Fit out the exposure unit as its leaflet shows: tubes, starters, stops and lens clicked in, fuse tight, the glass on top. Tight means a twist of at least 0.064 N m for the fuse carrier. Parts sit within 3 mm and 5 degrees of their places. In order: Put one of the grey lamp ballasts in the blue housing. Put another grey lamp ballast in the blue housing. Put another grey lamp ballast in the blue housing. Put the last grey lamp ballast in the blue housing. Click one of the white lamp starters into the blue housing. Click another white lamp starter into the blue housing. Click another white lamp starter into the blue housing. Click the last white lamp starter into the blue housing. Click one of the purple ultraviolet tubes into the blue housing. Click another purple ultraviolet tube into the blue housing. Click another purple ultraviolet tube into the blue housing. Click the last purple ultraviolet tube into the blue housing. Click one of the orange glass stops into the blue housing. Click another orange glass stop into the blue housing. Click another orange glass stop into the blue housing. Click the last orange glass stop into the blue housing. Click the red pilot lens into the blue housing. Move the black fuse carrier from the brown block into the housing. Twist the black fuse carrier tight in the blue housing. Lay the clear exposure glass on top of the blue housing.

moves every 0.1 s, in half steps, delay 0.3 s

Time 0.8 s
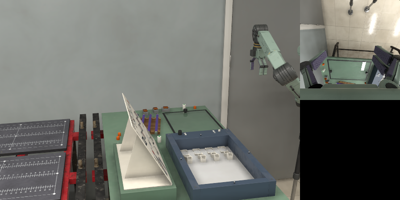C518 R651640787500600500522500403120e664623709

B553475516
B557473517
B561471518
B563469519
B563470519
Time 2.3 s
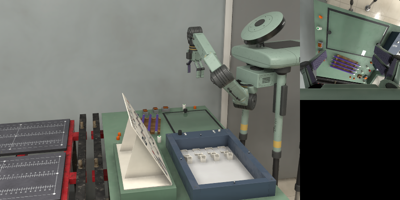C518 R558640780500600500539500408120e587623706

hold
hold
hold
hold
hold
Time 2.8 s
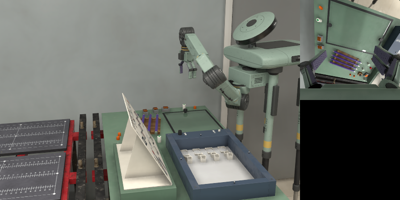C518 R549640778500600500540500408120e577623704

hold
R498500504500498500460
R484502524500484500460
R469502549500468500460e480476538
R455506573500444500460e450486559
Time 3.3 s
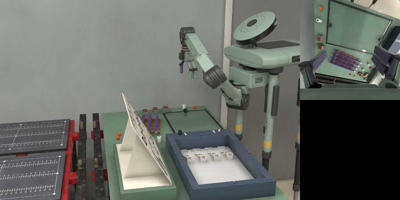C518 R550640778500600500540500409120e577623704

R445514588500424500460e427500572
R443520588500412502460e429506574
R448524584500408502460e443506568
R455532575500406502462e454508559
R457540569500406502500e463508552
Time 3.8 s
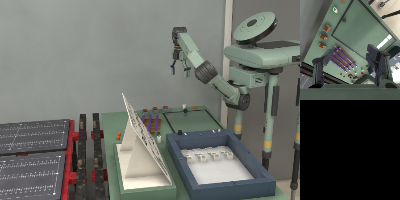C518 R538643797501600499583499444083e564620720

R460546564502406502500e468510545
R464550560502404502500e460526542
R467558552500404502500e454542537
R471568547500404502500e457546531
R474576543500404502500e468538523
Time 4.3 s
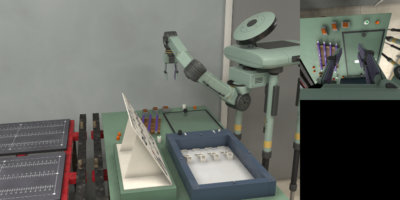C518 R527653815501600499596499526045e554623735

R480580536500408502500e473536515
R483592530502406502500e475540509
R487600526502408502500e482534502
R492598517500422502500e482540498
R495592509500436500500e478550496
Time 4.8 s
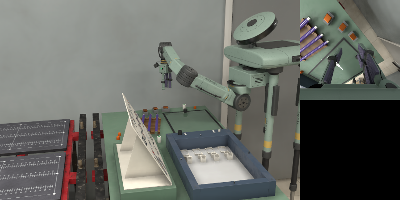C518 R521671825501600499549500587045e546631741

R496572504502458500500e485540493
R498554502502476500500e493524493
R500532500500490502500e496514496
R500520498e498508496
R502510500500500500500
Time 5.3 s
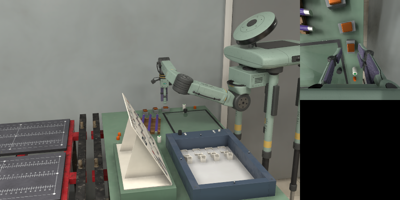C518 R519694829501600500494500600045e541642742

hold
R500500500
hold
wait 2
R504504502
R506510503500502500500
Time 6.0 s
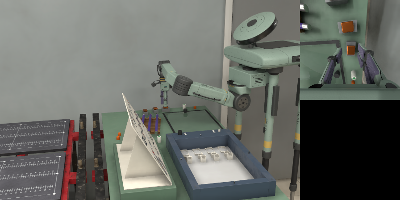C518 R519698828500600500491500600045e540644741

R506518503500504500500
R506524503502504500500
R504526502
R502526500
R500520500
R500512500500500500460
